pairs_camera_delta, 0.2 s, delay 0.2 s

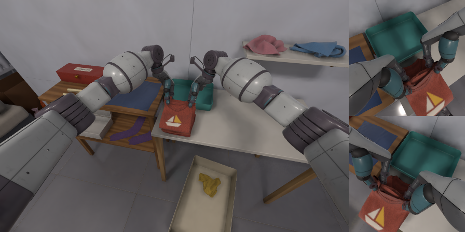R 86 -65 791, -35 93 10, -2 -11 99, 2, tips 21 42 154, 30 64 155, 6 66 155. L -28 -82 805, 8 100 4, -32 7 -94, 0, tips 21 -41 154, 30 -62 155, 6 -62 154. Base. Head 6 46. Camera 1384, 0 -70 -72

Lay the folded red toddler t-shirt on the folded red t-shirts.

R: position x=+2 y=-2 z=+5 rotation rx=+0.0 ry=-0.3 rz=-0.4 grip=-2 thumb thumb_x=+2 thumb_y=+20 thumb_z=-6 index index_x=-1 index_y=-13 index_z=-5 middle middle_x=+1 middle_y=-6 middle_z=-3 | L: position x=+1 y=+0 z=+5 rotation rx=+0.0 ry=-0.4 rz=-0.4 grip=-1 thumb thumb_x=+2 thumb_y=-19 thumb_z=-6 index index_x=-1 index_y=+11 index_z=-4 middle middle_x=+0 middle_y=+5 middle_z=-3 | base forward=+0 left=+0 turn_left=+0.0
